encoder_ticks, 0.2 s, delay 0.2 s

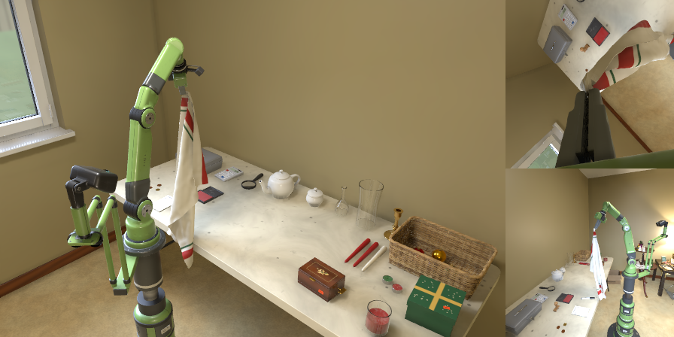R joints -55 8 40 -32 133 5, 148 328 660, 0 50 -86, 16 -85 -50, 2. Camera 363 -1301 1153, 3 89 -45, 100 -4 0
1423,2138,2506,1683,3567,2105,2

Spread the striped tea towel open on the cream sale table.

1415,2254,2339,1568,3603,2097,4
